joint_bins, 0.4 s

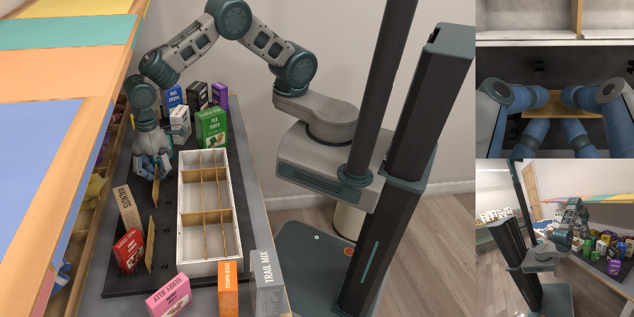R joints 12 -70 44 84 0 51 -26, 462 355 56, 1 0 -100, 11 99 0, 24, tips 0 -22 158, 21 0 157, 0 21 158, -21 0 157. Torso joints 591. Base. Camera -158 868 704, 42 -66 -62, -85 -53 -1

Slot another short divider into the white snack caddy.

128 128 128 128 128 128 128 17 128 135 128 122 128 128 128 122 128 134 128 128 128 128 128 128
